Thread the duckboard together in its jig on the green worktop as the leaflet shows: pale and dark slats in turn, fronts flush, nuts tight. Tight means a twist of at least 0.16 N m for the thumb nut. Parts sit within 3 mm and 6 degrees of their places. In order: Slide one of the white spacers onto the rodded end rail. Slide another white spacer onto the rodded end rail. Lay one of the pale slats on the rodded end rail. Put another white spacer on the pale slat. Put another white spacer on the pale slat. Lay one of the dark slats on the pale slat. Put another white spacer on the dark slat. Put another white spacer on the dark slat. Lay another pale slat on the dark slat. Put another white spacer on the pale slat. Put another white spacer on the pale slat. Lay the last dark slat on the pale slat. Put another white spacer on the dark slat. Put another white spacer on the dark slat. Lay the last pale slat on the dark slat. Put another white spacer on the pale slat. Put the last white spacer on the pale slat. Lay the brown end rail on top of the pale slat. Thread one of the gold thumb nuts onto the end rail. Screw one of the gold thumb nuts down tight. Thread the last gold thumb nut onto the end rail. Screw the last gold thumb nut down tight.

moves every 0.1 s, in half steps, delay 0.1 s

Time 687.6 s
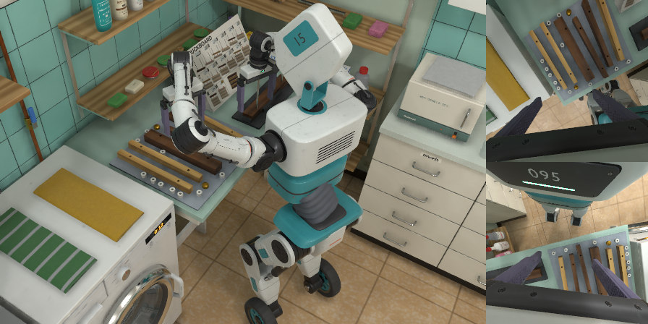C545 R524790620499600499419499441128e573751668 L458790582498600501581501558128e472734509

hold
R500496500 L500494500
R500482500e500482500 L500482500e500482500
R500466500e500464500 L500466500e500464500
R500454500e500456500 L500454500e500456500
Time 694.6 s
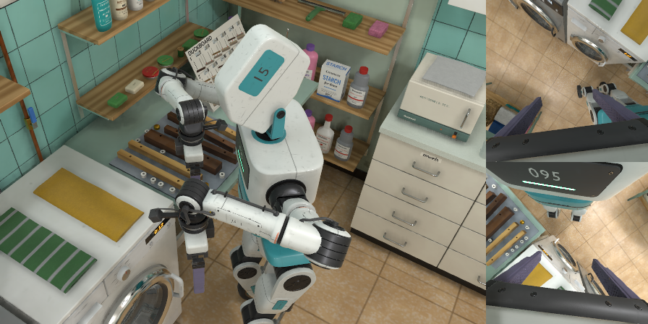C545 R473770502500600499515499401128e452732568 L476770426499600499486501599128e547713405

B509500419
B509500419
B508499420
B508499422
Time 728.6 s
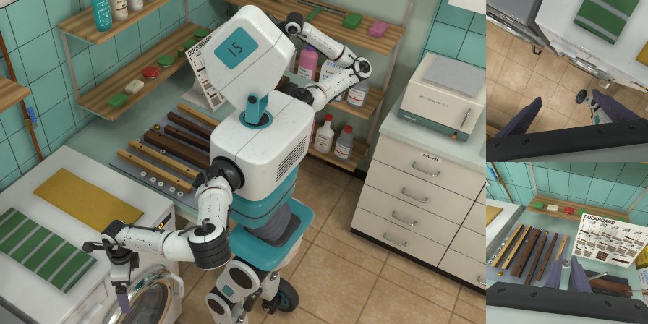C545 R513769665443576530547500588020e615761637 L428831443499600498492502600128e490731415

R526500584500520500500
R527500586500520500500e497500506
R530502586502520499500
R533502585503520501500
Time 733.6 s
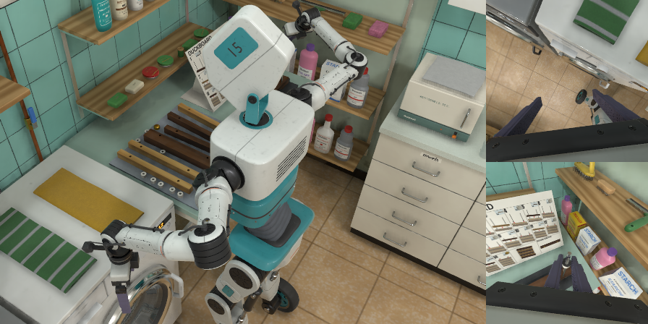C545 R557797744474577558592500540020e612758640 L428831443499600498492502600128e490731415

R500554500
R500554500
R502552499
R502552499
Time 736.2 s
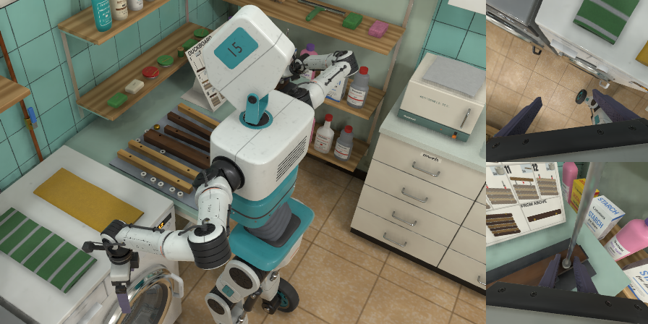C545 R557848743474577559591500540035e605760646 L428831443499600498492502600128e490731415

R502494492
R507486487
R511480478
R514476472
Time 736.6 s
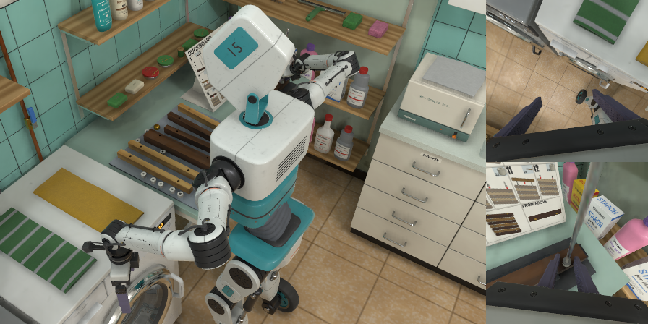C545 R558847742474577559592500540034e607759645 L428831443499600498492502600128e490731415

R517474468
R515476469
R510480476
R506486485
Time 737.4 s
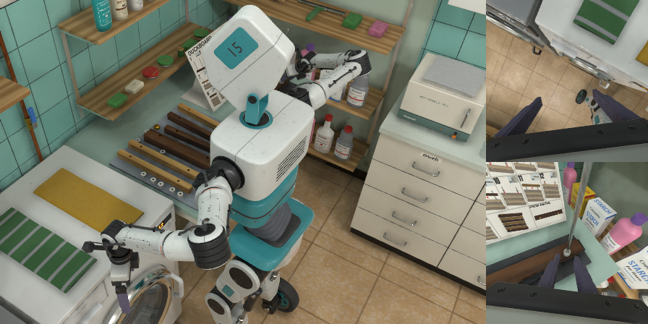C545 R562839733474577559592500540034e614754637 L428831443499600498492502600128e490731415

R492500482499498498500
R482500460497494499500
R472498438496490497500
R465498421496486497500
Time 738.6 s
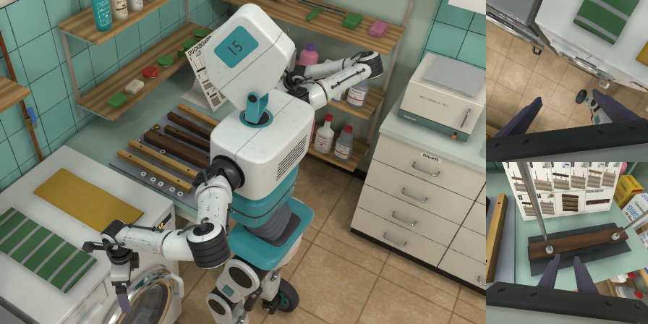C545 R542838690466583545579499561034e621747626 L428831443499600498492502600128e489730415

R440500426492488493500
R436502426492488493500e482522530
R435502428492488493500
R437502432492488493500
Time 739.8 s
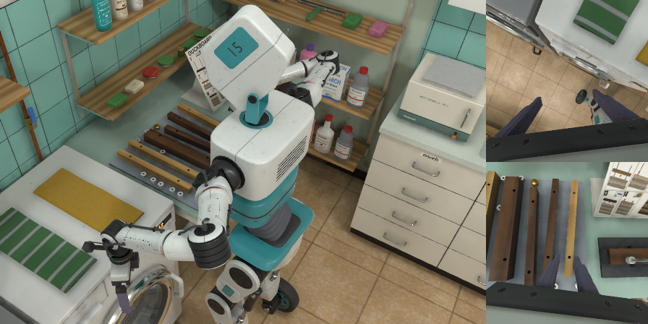C545 R498840646473593523564499577034e591766655 L428831443499600498492502600128e489731415

R426504445493496492500
R426502445493496492500
R426502445493496492500
R427504447493496492500
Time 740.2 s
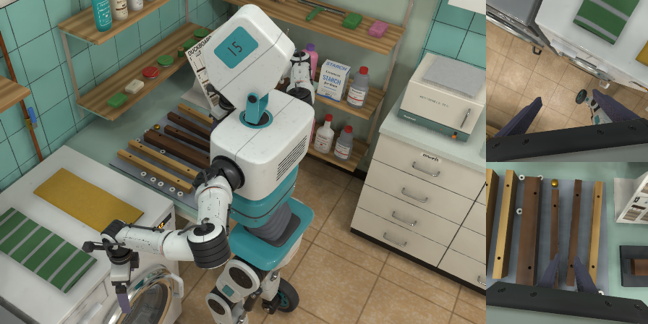C545 R481841634479596518562499579034e565773662 L428831443499600498492502600128e489731415

R427504447493496492500e394512490
R428504444493496492500
R425504443494496494500
R424504446494496494500
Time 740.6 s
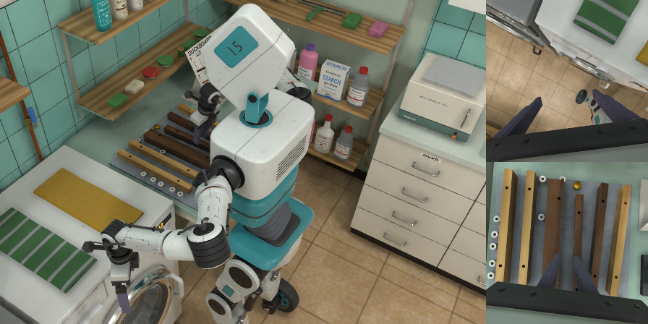C545 R465842622485598513559499580034e541777660 L428831443499600498492502600128e489731415

R424502446493496492500
R427502447493496492500
R429504446494496494500
R429504446494496494500
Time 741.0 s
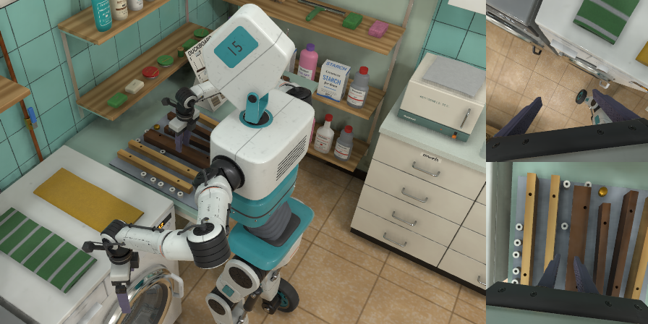C545 R450842612491599508557499582034e520779651 L428831443499600498492502600128e489731415

R429502446494496494500
R430502447494496494500
R429504450496496493500
R434508454496496493500
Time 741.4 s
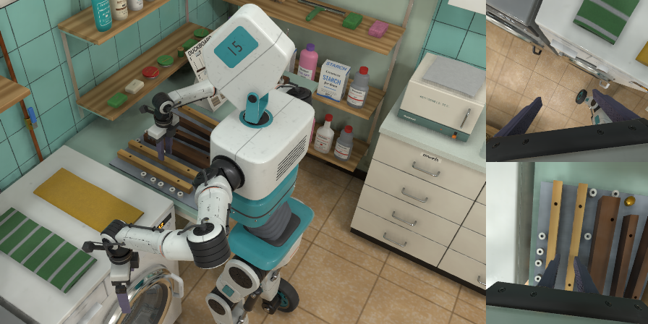C545 R433843599498600503554499584034e503779638 L428831443499600498492502600128e489731415

R452520467496496497500
R471532482497498499500
R490534494
R497526499
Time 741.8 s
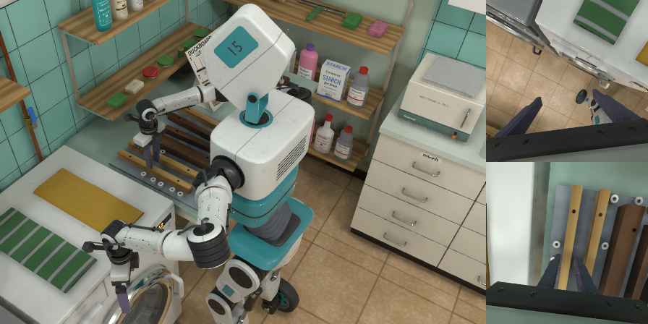C545 R424848592501600501553499585034e493779625 L428831443499600498492502600128e489731415

hold
hold
R500500500
hold
R500502500
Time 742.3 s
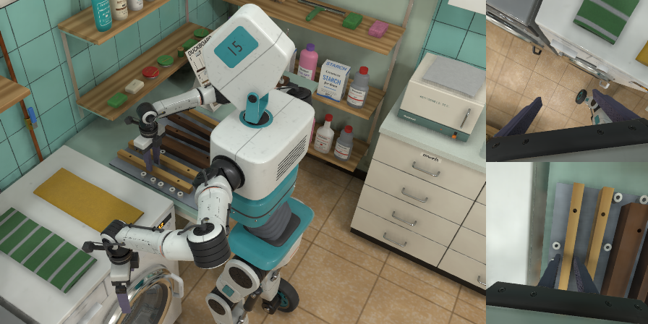C545 R424851592501600501553499585034e493781625 L428831443499600498492502600128e489731415

R503510501
R505520502
R505528502
R504530500
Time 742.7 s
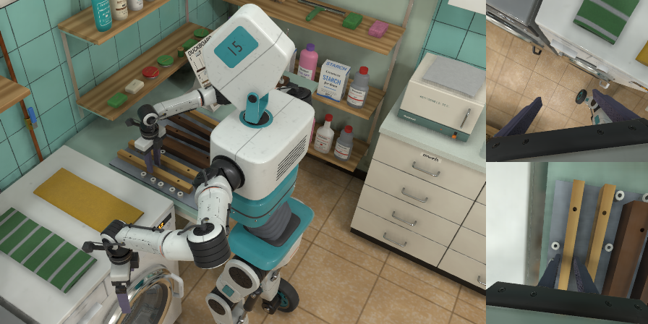C545 R424853592501600501553499585034e493782625 L428831443499600498492502600128e489731415

R502528499
R500524500501500502500
R500516500
R500510500
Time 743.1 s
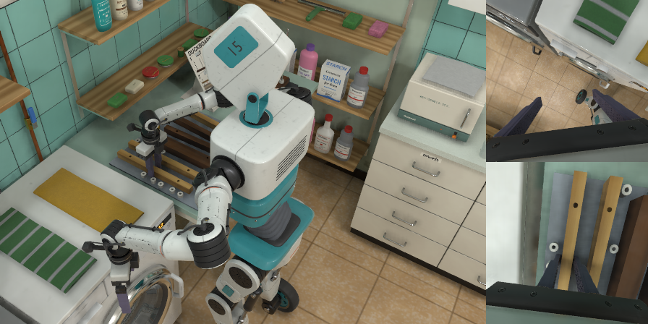C545 R425860592500600501553499585034e494785624 L428831443499600498492502600128e489731415

hold
hold
R500500500500500500466
hold
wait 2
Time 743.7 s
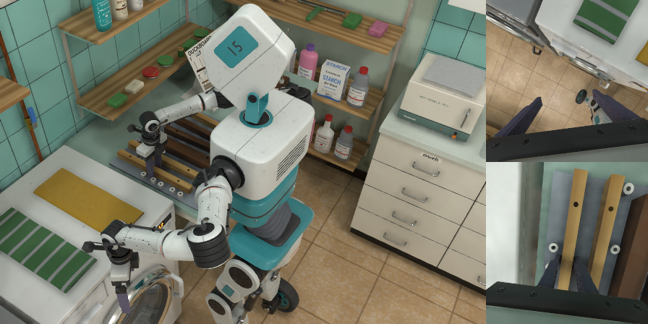C545 R425860592500600501553499585034e494786624 L428831443499600498492502600128e489731415

hold
hold
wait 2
R501480502
R501458502
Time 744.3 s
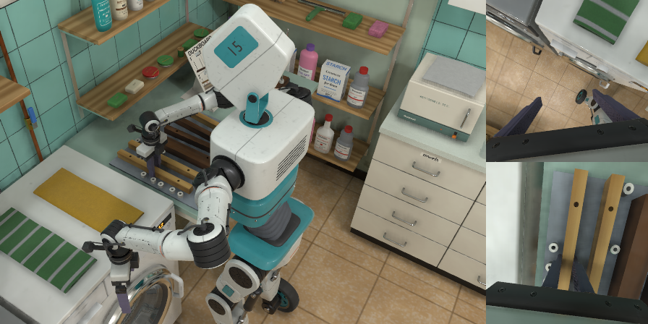C545 R425860592500600501553499585025e494786624 L428831443499600498492502600128e489731415

R502438503497502499500
R508426507
R520424519500506500500
R532432533500512500500
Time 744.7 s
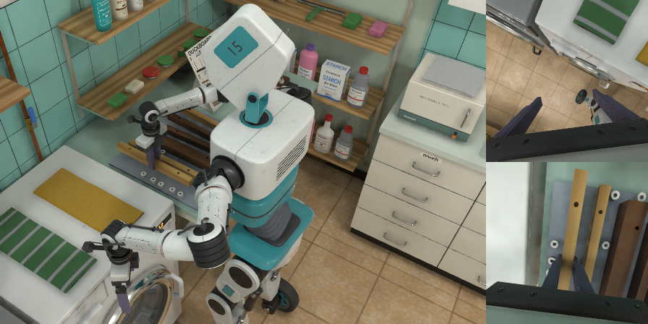C545 R425850593500600500554500584025e495780628 L427831443499600498492502600128e489731415

R543438540499514498500
R548440545499516498500
R549440546501516497500
R549440546501516497500
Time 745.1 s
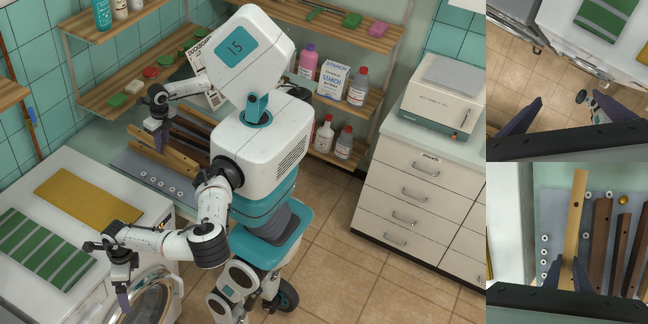C545 R433836600500600500561500580025e502774639 L428831443499600498492502600128e489731415

R547442547499518498500
R548444549499518498500
R548442549500516500500e546454538
R547440547502516499500e551444538
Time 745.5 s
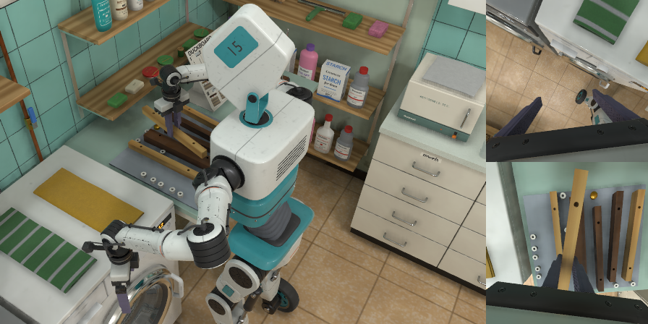C545 R445821612500600500572500570025e512769648 L427831443499600498492502600128e489731415

R545442548501516497500e551442531
R545444548499516498500
R543438549500516500500e551452522
R543438549499516498500e551450518
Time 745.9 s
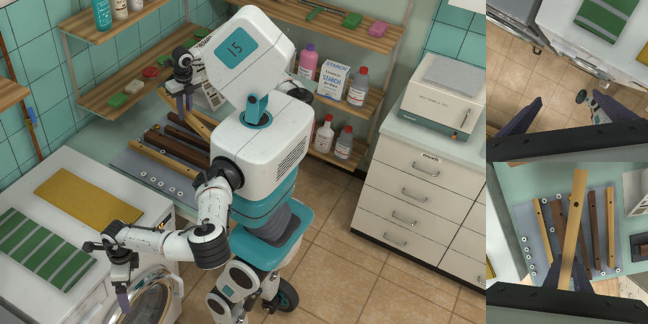C545 R454810622501600500579499562025e523758655 L427831443499600498492502600128e490731415

R543442549499516498500e553450514
R545446548502516499500e554456511
R545444548502516499500
R546442550500518500500e553462505
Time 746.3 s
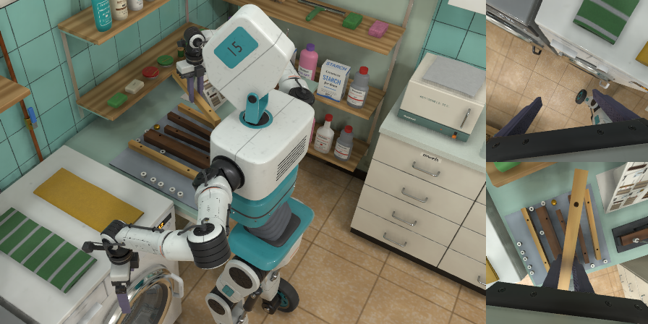C545 R463797633501600500586500551025e535748659 L427831443499600498492502600128e489731415

R548442549500518500500e557452500
R549440548500516500500e555456497
R549442548502516499500e552460494
R549446551502516499500e548464492
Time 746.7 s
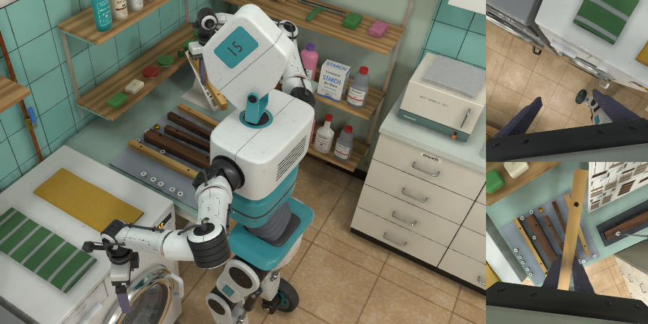C545 R476783645500600500592500538025e548739659 L428831443499600498492502600128e489731415

R551458554499518498500e549474493
R553472558499522498500e550484495
R555486563502524499500
R556494565502524499500e550508500
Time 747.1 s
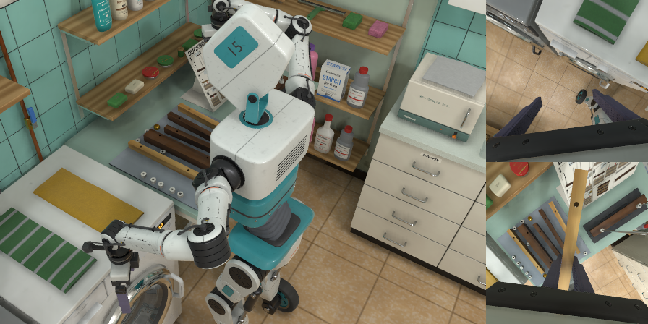C545 R485774656501600499596499527025e559733658 L427831443499600498492502600128e489731415

R558498564502524499500
R560498563502524499500
R558500564502524499500
R557498566502526499500
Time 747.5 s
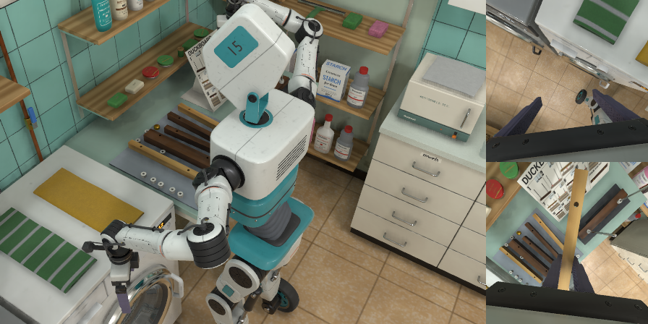C545 R500773672501600500600499506025e569736658 L428831443499600498492502600128e489731415

R557496566502526499500
R557496566500524500500e527506494
R559498566500524500500
R560496567502526499500e521496493
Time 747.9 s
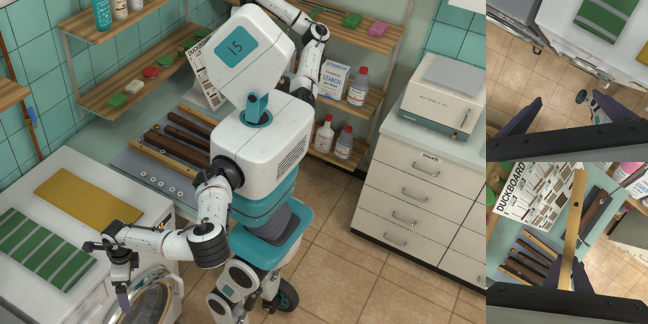C545 R513773686501600499599499487025e576739657 L428831443499600498492502600128e489731415

R559496566503526498500
R560494563502524499500e512492493
R561498565502524499500
R558498564502524499500
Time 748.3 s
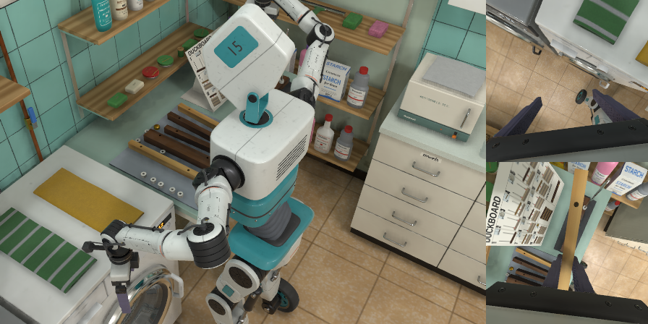C545 R527773701501600499595499468025e580739656 L428831443499600498492502600128e489731415

R555502561502524499500
R548504553502522499500
R535512538502514499500
R520520523502508499500
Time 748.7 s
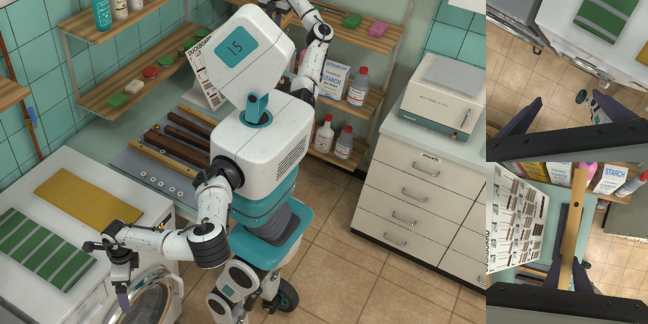C545 R539773713500600499588499453025e578738656 L428831443499600498492502600128e489731415

R507520512
R500516504
R499506498502500499500
R499500498
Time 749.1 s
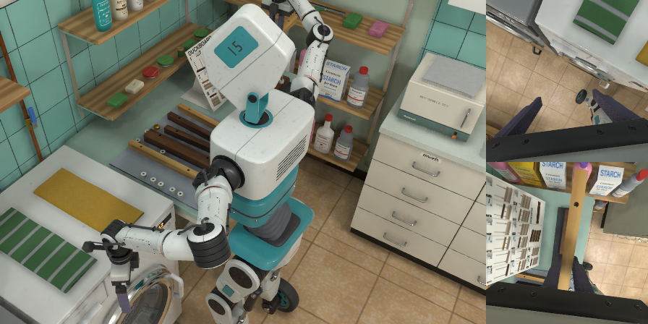C545 R543777718501600499585499448025e579740657 L428831443499600498492502600128e489731415

hold
hold
R500500500
R502502499
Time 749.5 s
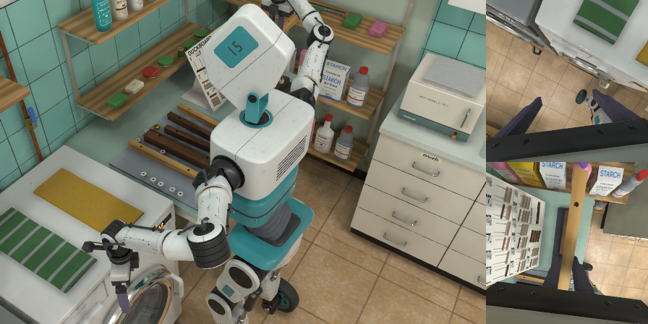C545 R543778717501600500585499448025e579740656 L428831443499600498492502600128e489731415

R502504499
R500504500
R501506502
R501506502
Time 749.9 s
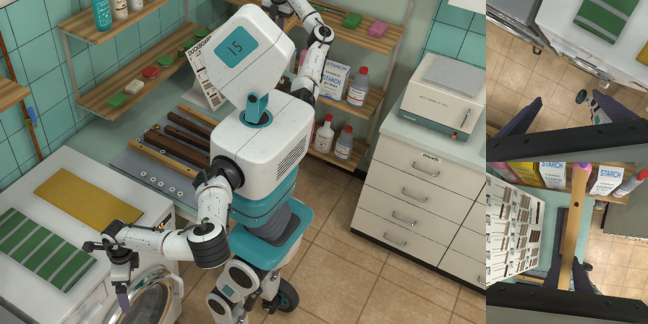C545 R543778717501600500585499448025e580741656 L428831443499600498492502600128e489731415

R500508500
R500510500
R503510501
R501510502
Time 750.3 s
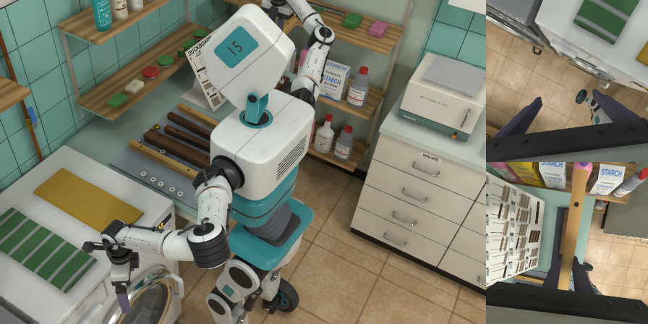C545 R543781717501600500585499448025e581742657 L428831443499600498492502600128e489731415

R501510502
R501512502
R500510500
R501510502
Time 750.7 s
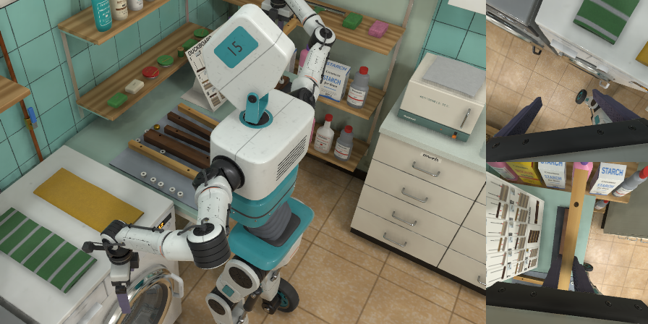C545 R543783717501600500585499448025e581743657 L427831443499600498492502600128e489731415

R501506502
R501504502500500500500
hold
hold
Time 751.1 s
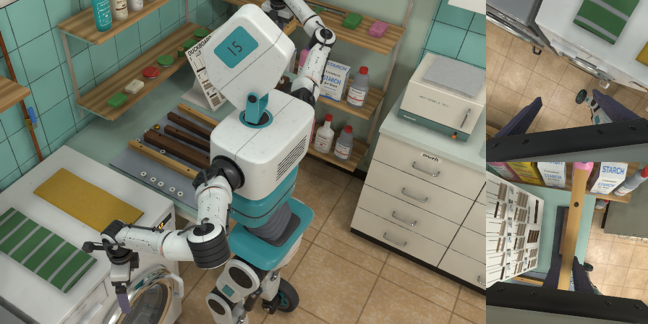C545 R543784717501600500585499448025e582744657 L427831443499600498492502600128e489731415

hold
R501504502
R500516500
R500530500
R500540500
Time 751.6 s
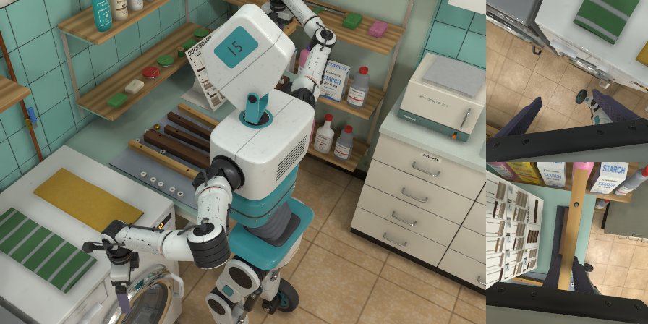C545 R543787717501600500585499448025e582745657 L428831443499600498492502600128e489731415

R500544500
R502544499
R502544499
R500544500
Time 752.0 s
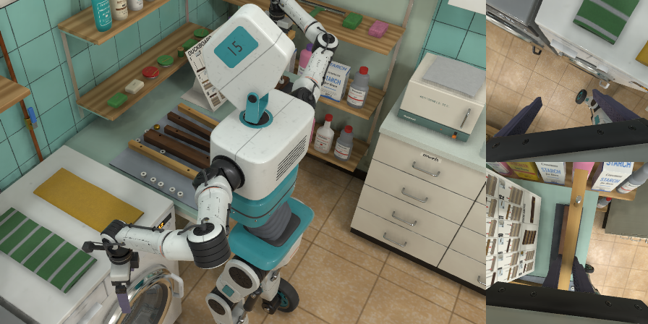C545 R543797717501600500585499448025e585749656 L428831443499600498492502600128e489731415

R501544502
R501544502
R501546502502500499500
R503546501
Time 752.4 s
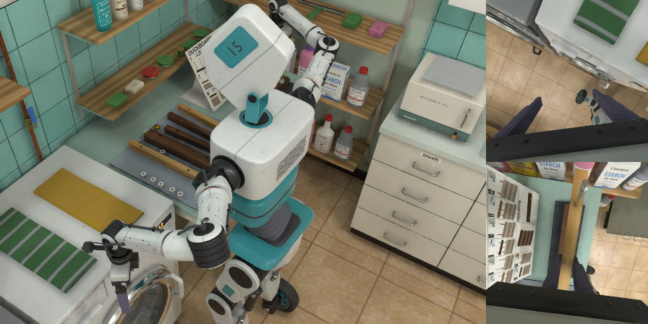C545 R543807717501600500585499448025e587752656 L427831443499600498492502600128e489731415

R503546501
R501546502
R501544502
R501544502
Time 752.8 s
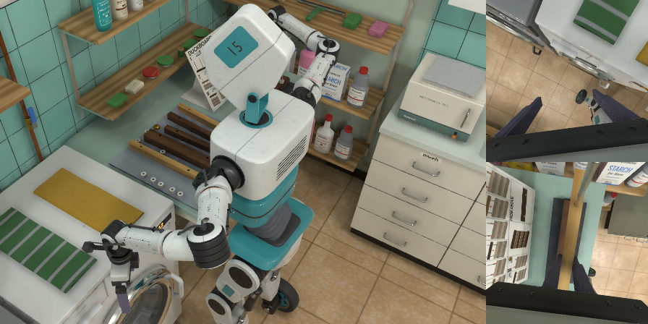C545 R543817717502600500585499448025e588755656 L428831443499600498492502600128e489731415

R503546501
R503546501
R501546502500500500500
R501544502
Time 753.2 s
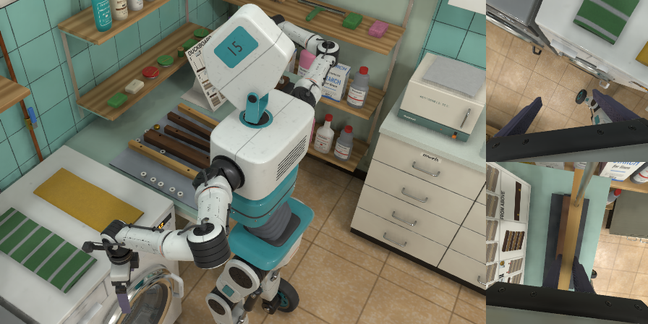C545 R543826717502600500585499448025e589757656 L427831443499600498492502600128e489731415

R501544502
R501546502
R501546502
R501544502
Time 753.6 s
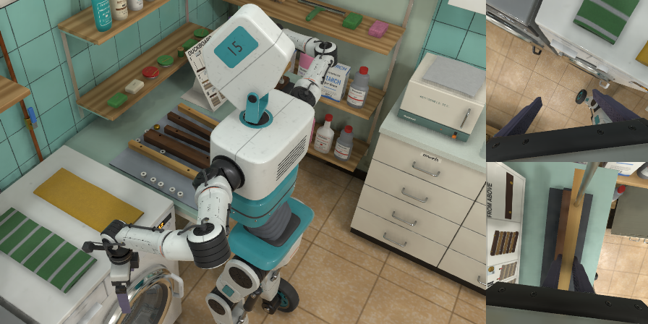C545 R543838717502600500585498448025e588758656 L428831443499600498492502600128e489731415

R502540503
R502530503
R504518503
R503508501
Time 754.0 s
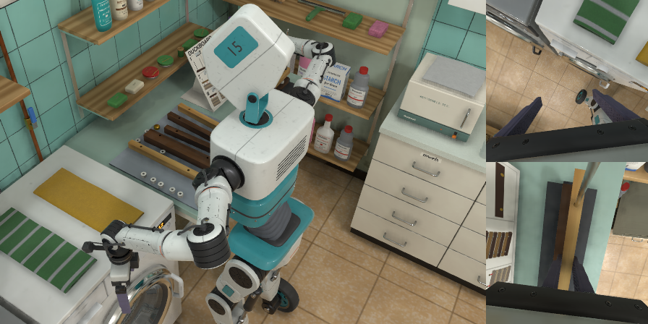C545 R543845717502600500586498448025e586759657 L427831443499600498492502600128e489731415

hold
hold
R501500502
R501502502500500500515
R501502502500500500511
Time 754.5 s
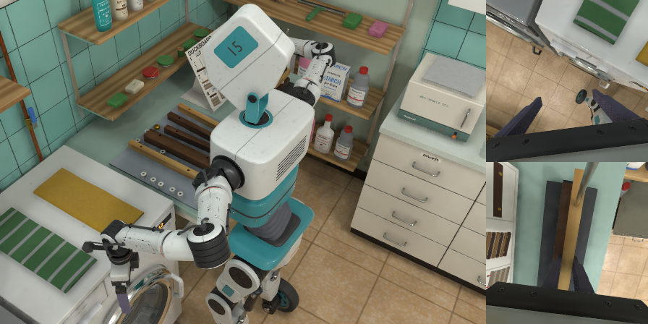C545 R543846717501600500585499448025e586759657 L427831443499600498492502600128e489731415

hold
hold
R497498499
R497488499
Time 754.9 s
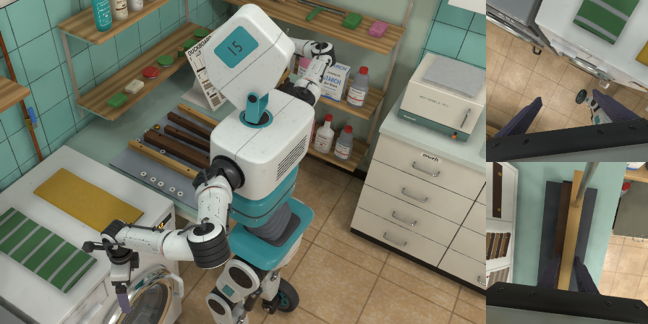C545 R543847717501600500585499448036e586760657 L428831443499600498492502600128e489731415

R500476500
R502462499
R499454498
R498460501
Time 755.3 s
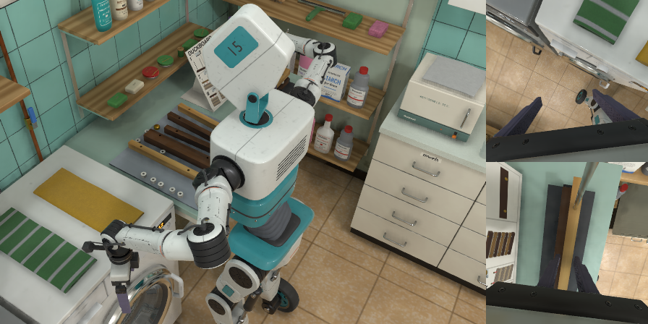C545 R543842717501600500585499448036e587759657 L428831443499600498492502600128e489731415

R500474500
R500488500
hold
hold
